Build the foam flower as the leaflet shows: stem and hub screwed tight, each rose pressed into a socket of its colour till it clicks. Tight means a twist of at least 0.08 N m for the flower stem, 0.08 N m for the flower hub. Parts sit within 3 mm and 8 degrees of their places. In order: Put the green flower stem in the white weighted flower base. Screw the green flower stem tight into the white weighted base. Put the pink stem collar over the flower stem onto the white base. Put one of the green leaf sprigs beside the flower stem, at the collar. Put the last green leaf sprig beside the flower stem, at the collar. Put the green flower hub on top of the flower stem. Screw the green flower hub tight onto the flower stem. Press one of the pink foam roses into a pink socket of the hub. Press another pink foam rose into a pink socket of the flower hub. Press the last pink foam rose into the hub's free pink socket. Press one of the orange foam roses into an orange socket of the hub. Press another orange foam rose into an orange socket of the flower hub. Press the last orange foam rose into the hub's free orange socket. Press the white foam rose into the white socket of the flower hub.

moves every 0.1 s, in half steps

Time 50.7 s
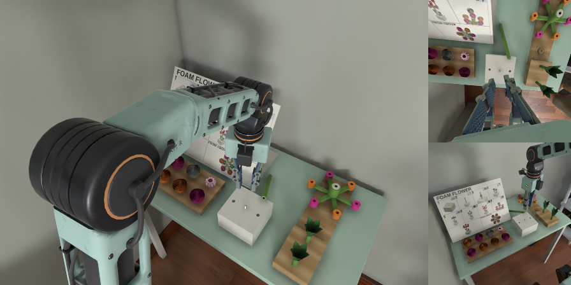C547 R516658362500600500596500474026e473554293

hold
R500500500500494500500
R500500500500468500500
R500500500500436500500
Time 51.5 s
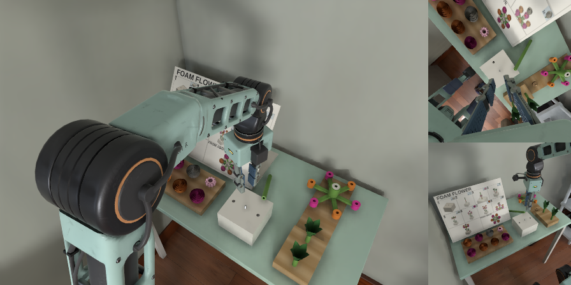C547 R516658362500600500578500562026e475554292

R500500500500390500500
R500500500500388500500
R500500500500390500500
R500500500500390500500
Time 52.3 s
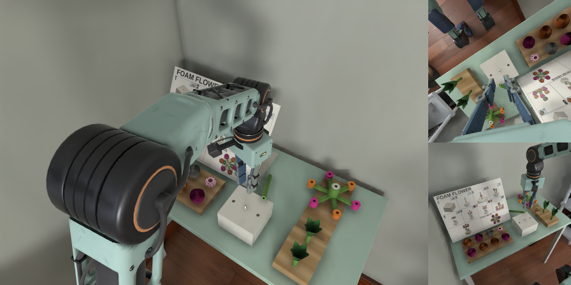C547 R517658362500600500431500572026e479554290

R500500500500390500500
R500500500500392500500
R500500500500404500500
R500500500500422500500
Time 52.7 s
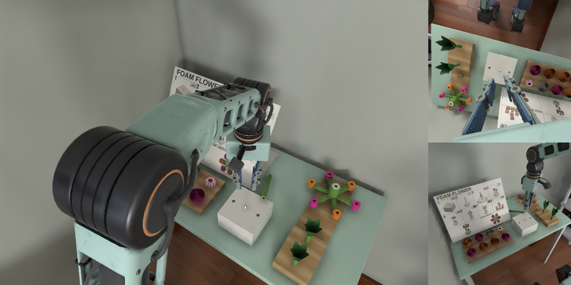C547 R517658362500600500400500505026e481554289

R500500500500454500500
hold
hold
R500500500500500500474
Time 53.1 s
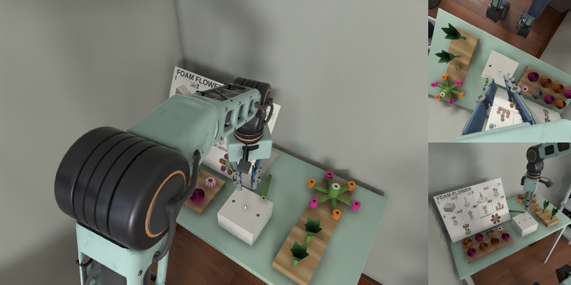C547 R517658362500600500400500491026e481554289

hold
hold
hold
hold
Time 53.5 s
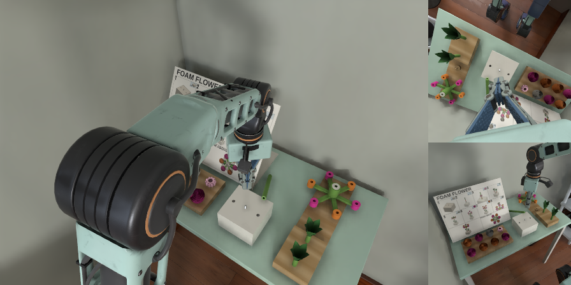C547 R517658362500600500400500491000e481554289

hold
R500500500500506500500
R500500500500530500500
R500500500500558500500
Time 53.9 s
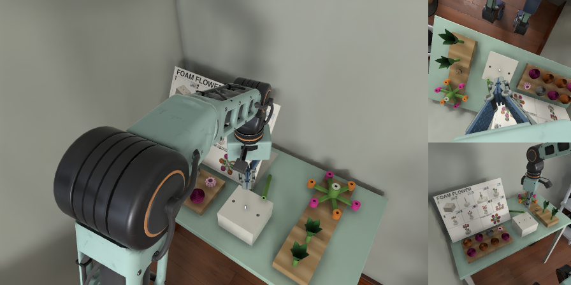C547 R517658362500600500400500507000e481554289

R500500500500578500500
R500500500500592500500
R500500500500598500500
R500500500500600500500
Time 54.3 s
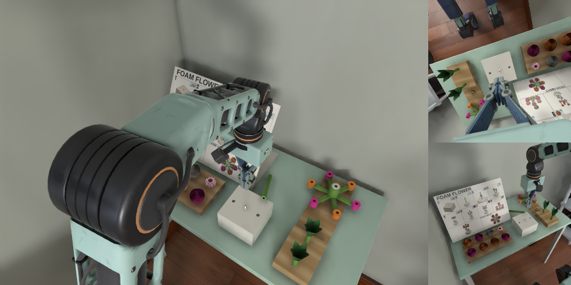C547 R517658362500600500421500561000e479554290

R500500500500600500500
R500502500500600500500
R500502500500598500500
R500500500500600500500
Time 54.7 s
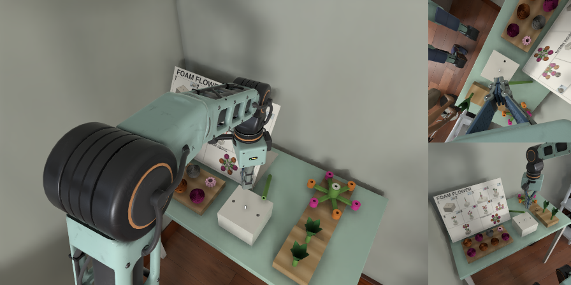C547 R516658362500600500493500600000e478554291

R500500500500600500500
R500500500500598500500
R500500500500598500500
R500500500500596500500
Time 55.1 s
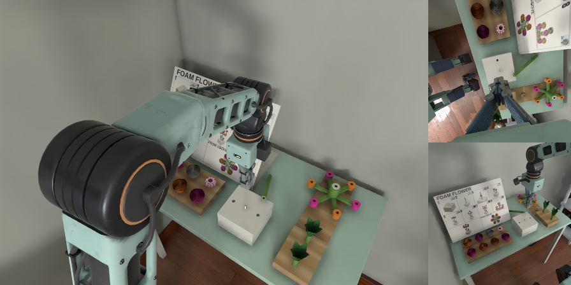C547 R516658362500600500562500578000e476554292

R500500500500588500500
R500500500500574500500
R500500500500564500500
R500500500500560500500
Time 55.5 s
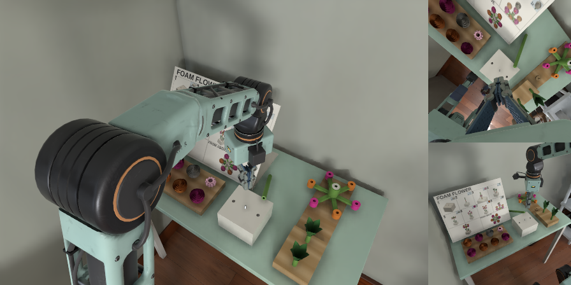C547 R516658362500600500592500539000e475554293

R500500500500566500500
R500500500500574500500
R499500501500570500500
R500500500500558500500
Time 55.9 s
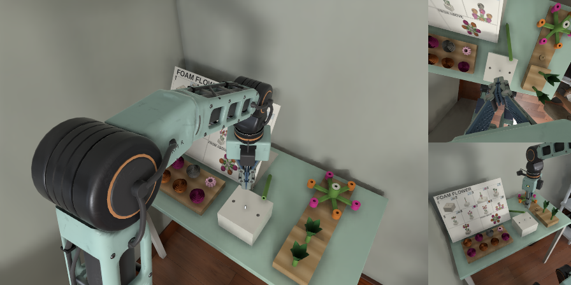C547 R516658362499600500599500484000e474555294

R500500500501534499500
hold
hold
hold
R500500500500500500526
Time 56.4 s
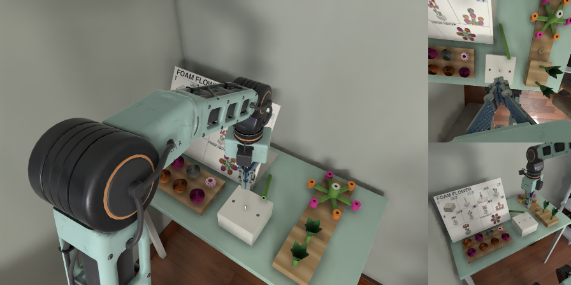C547 R516658362500600500597500474000e473554293

hold
hold
hold
hold
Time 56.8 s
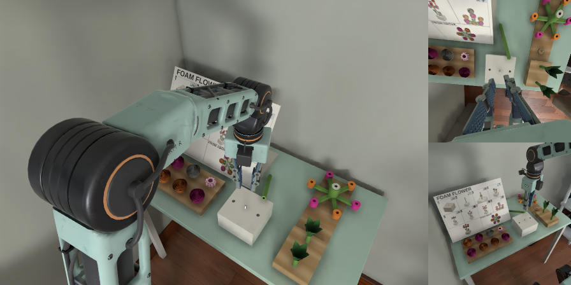C547 R516658362500600500597500474026e473554293

hold
R500500500500494500500
R500500500500468500500
R501500499500438500500
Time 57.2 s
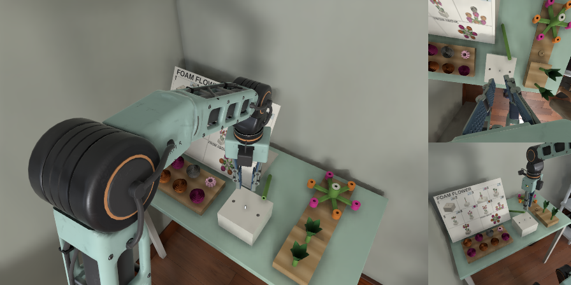C547 R516658362500600500598500479026e473554293

R500500500500412500500
R500500500500396500500
R500500500500392500500
R500500500500390500500
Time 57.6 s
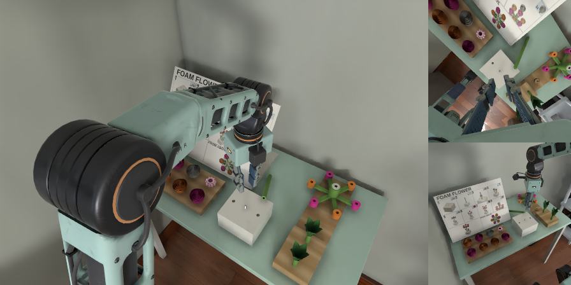C547 R516658362500600500584500554026e475554292

R500500500500390500500
R500500500500388500500
R500500500500390500500
R500500500500390500500
